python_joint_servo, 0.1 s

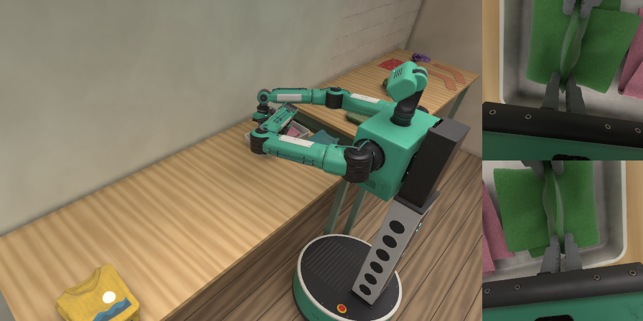R joints 83 -1 -92 38 102 -85 -140, 728 29 851, -20 18 -96, 6 98 18, 8. L joints 81 17 -92 89 66 -90 69, 632 35 852, 22 16 -96, -6 -98 -18, 10. Torso joints 590. Base. Camera -311 1304 1946, 53 -58 -62, -70 -71 6
right.servo_j([1.444, -0.009, -1.599, 0.669, 1.782, -1.492, -2.443])
right.gripper.move(0.008)
left.servo_j([1.418, 0.295, -1.613, 1.560, 1.157, -1.575, 1.205])
left.gripper.move(0.010)
torso.move(0.590)
base.move(0.000, 0.000, 0.000)

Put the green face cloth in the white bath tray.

right.servo_j([1.435, 0.023, -1.599, 0.694, 1.770, -1.487, -2.442])
right.gripper.move(0.005)
left.servo_j([1.404, 0.267, -1.610, 1.530, 1.156, -1.563, 1.203])
left.gripper.move(0.006)
